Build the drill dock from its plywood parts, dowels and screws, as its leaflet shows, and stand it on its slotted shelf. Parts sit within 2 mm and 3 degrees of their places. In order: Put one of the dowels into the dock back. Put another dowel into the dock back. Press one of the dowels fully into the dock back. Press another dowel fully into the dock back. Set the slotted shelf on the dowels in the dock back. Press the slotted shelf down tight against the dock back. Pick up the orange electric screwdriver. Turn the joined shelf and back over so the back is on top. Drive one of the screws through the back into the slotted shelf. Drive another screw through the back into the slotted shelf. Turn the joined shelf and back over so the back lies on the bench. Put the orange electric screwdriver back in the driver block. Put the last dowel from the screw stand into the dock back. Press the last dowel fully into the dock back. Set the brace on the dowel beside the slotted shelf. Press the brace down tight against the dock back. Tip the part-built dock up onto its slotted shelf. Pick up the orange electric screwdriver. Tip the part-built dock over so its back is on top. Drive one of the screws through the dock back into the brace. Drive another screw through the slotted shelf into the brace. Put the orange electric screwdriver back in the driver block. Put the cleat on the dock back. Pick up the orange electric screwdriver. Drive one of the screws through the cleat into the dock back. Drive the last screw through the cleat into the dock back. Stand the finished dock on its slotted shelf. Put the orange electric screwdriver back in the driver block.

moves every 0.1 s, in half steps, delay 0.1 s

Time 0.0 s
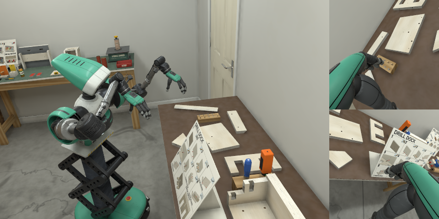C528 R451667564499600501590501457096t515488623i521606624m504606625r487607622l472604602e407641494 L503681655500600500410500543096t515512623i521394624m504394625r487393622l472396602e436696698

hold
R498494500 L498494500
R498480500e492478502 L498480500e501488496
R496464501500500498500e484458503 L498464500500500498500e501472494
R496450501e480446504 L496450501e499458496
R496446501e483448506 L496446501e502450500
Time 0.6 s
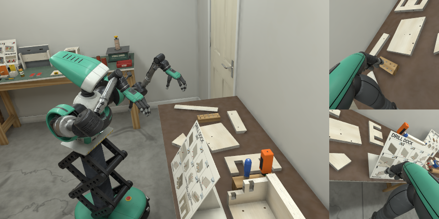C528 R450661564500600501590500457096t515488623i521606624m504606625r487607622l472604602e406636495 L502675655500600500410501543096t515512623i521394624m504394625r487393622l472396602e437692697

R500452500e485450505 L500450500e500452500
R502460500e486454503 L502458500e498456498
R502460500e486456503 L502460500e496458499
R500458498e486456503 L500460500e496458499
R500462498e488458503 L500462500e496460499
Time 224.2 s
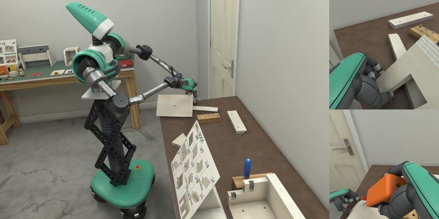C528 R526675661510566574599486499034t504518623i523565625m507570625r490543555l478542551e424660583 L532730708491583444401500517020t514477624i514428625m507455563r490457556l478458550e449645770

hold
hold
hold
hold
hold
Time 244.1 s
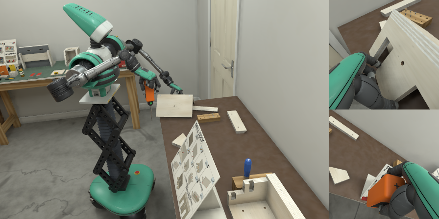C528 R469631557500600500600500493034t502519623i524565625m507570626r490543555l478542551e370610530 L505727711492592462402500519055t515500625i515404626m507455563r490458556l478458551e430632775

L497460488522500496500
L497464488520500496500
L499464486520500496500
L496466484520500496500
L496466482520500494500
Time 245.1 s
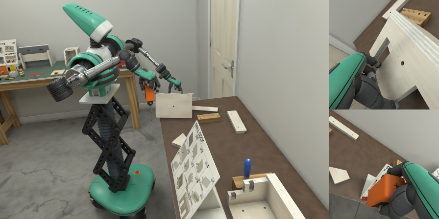C528 R469631557500600500600500493034t502519623i524565625m507570626r490543555l478542551e369610530 L503710705499600497402500519055t515500625i514404626m507455563r490457556l478458551e431631775

L493472475520500496500
L493474475520500496500
L493474475520500496500
L493476473520500496500
L493478473520502496500
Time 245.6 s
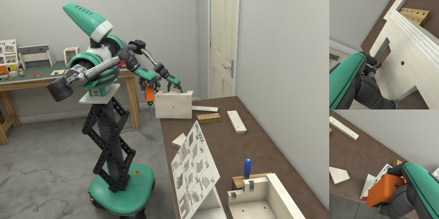C528 R469631557500600500600500493034t502519623i524565625m507570626r490543555l478542551e369610530 L502702698503598517402500519055t515500625i515404626m507455563r490457556l478458551e438633770

L493478471520502496500
L493480471520500496500
L493482471520500496500e538504460
L493482471520500496500
L493482469520500496500
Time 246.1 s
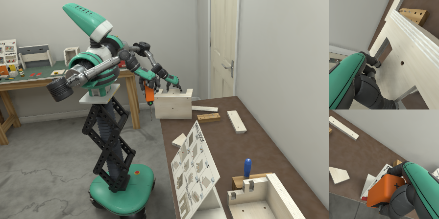C528 R469631557500600500600500493034t502519623i524565625m507570626r490543555l478542551e369610530 L501696691507593535402500519055t515500625i514404626m507455563r490457556l478458551e447635761

L493482467520500496500
L493482467520502496500
L493484467520502496500
L493486467520500496500
L492486465520500496500
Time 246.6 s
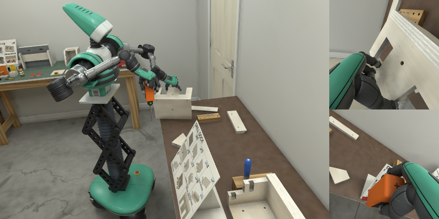C528 R469631557500600500600500493034t502519623i524565625m507570626r490543555l478542551e369610530 L500691683510585551402500519055t515500625i514404626m507455563r490457556l478458551e456637749

L490486463514500499500
L490486457
L489486455e518498456
L489488455
L489490455
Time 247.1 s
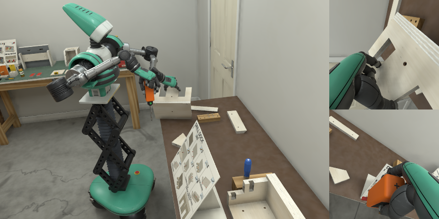C528 R469631557500600500600500493034t502519623i524565625m507570626r490543555l478542551e369610530 L497687672510581558402499519055t514500625i514404626m507455563r490457556l478458551e462638735

L489492453
L489496453
L489498453
L489500455
L489502455
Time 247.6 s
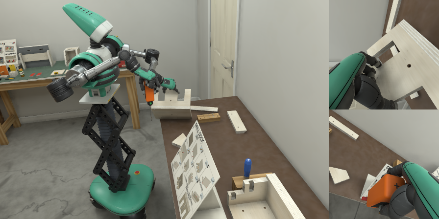C528 R469631557500600500600500493034t502519623i524565625m507570626r490543555l478542551e370610530 L495685659510581558402499519055t514499625i515404626m507455563r490457556l478458551e465639722

L489504455
L490508457e500502456
L490508459
L492508463
L492510465
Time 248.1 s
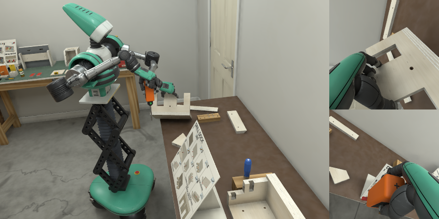C528 R469631557500600500600500493034t502519623i524565625m507570626r490543555l478542551e370610530 L493687646510581558402499519055t514499625i515404626m507455563r490457556l478458551e465640710

L492510465
L493510469
L493508475
L496504484
hold
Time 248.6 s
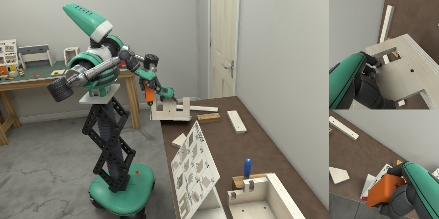C528 R469631557500600500600500493034t502519623i524565625m507570626r490543555l478542551e370610530 L491690638510580559402498519055t515500625i516404626m507455563r490457556l478458551e464642700

Lt503475499
hold
hold
hold
hold
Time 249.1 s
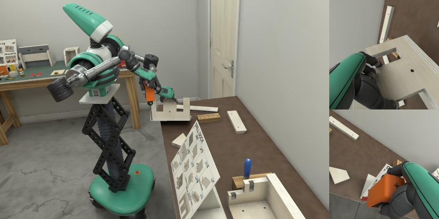C528 R469631557500600500600500493034t502519623i524565625m507570626r490543555l478542551e369610530 L491690637510581558402499519055t517500625i516404626m507455563r490457556l478458551e463643699

L498476502500498498500t501471499i500527501e506486501
L499458506t501463497i500535499e512466503
L507444507498502498500t500461496i501536499e515460511
L517442508500510498500e514462521
L530450515500522498500t498460496e516466537
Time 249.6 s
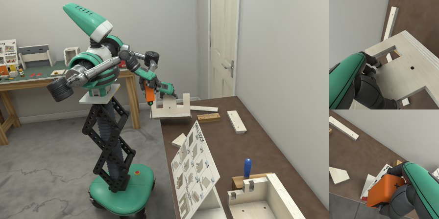C528 R469631557500600500600500493034t502519623i524565625m507570626r490543555l478542551e369610530 L492683639511581558402499520055t519500625i515406626m507455563r490457556l478458551e465637701

L542460522500530500500e514470555
L549468527500534500500e510472563
L549468525498536500500e507470566
L534476519498536500500e502480562
L517482510498534500500e499486552
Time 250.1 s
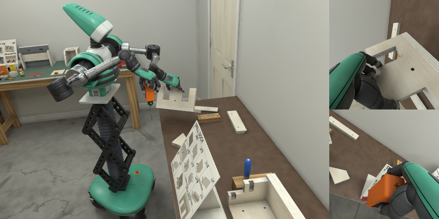C528 R470631557500600500600500493034t502519623i524565625m507570626r490543555l478542551e369610530 L505674644527581552412499547055t517500625i515405626m507455563r490457556l478458551e468629715

L504488504498534500500e497490547
L500492502498534500500e494492545
L498494502498534500500e493494547
L496496502498534500500t498461496
L496494502498534502500
